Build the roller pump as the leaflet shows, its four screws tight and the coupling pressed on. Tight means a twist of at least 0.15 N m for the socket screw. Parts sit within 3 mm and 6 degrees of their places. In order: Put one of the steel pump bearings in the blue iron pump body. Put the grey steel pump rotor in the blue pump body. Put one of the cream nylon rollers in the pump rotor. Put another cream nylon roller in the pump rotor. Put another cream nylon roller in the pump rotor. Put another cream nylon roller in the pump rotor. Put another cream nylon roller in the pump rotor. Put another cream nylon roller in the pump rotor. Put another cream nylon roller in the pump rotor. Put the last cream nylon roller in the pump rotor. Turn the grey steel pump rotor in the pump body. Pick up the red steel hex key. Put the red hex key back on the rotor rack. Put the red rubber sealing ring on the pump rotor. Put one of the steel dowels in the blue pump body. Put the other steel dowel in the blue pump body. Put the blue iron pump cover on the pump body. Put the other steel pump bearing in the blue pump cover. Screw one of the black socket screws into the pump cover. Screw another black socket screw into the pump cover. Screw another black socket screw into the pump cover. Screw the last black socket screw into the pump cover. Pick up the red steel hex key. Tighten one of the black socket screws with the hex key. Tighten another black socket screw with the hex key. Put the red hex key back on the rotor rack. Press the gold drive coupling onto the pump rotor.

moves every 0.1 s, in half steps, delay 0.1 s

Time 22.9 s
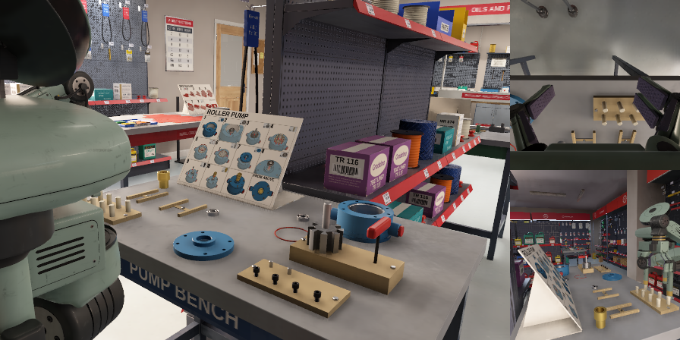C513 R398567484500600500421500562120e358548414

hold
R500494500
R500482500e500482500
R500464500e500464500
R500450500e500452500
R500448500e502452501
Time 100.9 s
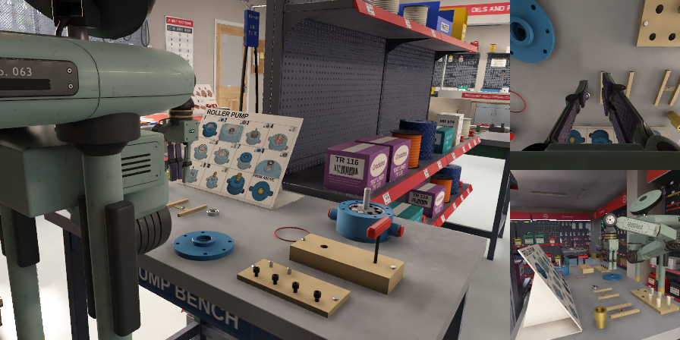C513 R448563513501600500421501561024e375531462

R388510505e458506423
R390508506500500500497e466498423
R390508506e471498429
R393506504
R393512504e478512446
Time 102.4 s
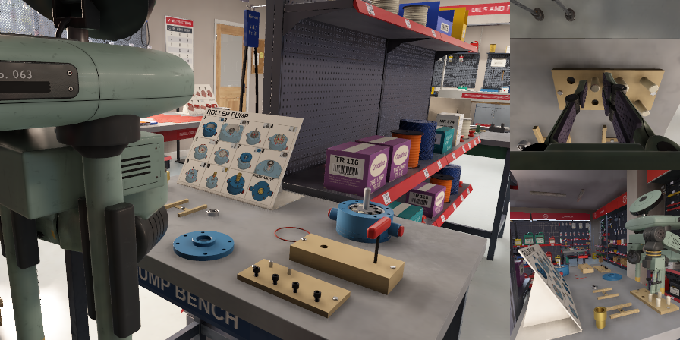C513 R399583515501600500421500561024e360553439

R500500500500500500476
hold
hold
hold
hold
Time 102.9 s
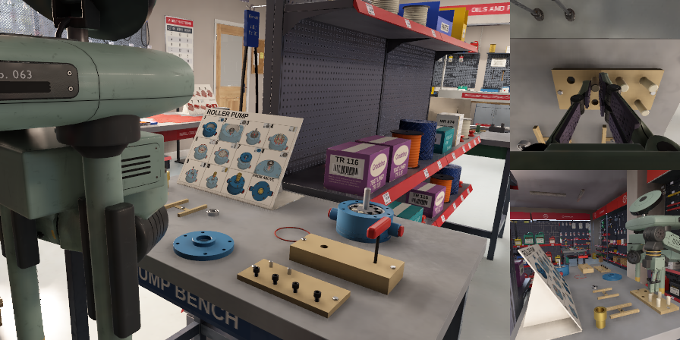C513 R399583515501600500421500561012e360553439

hold
hold
hold
hold
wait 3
R500490500e501486498
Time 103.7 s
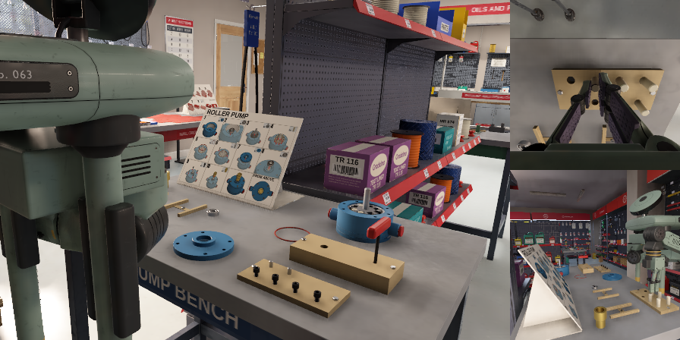C513 R399583515501600500421500561012e360553439

R500478500e501472496
R498460499
R502444499e509450498
R520432497500504500500e516422494
R543424494500506500500e525398493
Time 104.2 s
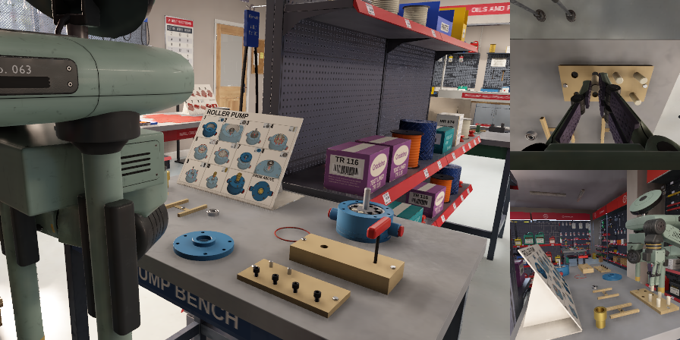C513 R401571514500600500422500562012e362541439

R573448494500508500500e527422508
R595478496500512500500
R605496497500514500500e523478544
R607498496501514498500
R608496494501514498500
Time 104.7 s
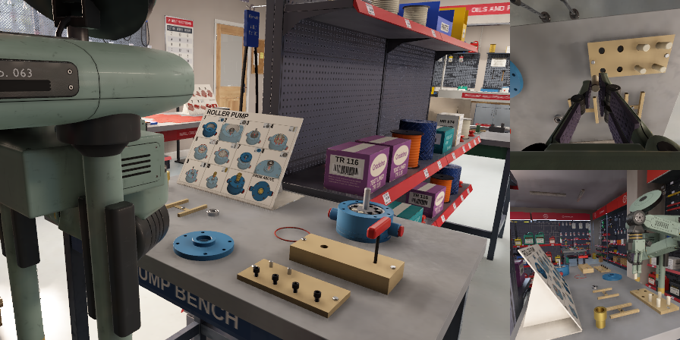C513 R425564513500600500429499570012e369528446

R610494494501516498500
R610494494500516500500e538492571
R606496495500514500500
R608496494499514498500e549498577
R608496494499514498500e554502578
